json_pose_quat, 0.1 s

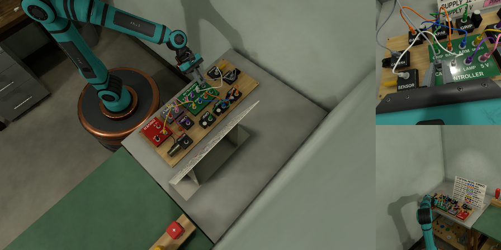R 475 405 63, 71 13 -69, 20 -98 2, 17. Camera 1059 23 1019, -39 18 -90, 55 84 -7
{"arm": {"position": [0.475, 0.405, 0.063], "rotation": [0.033, -0.914, -0.095, -0.393], "gripper": 0.017}}

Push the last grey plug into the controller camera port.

{"arm": {"position": [0.474, 0.405, 0.057], "rotation": [0.026, -0.912, -0.098, -0.397], "gripper": 0.000}}
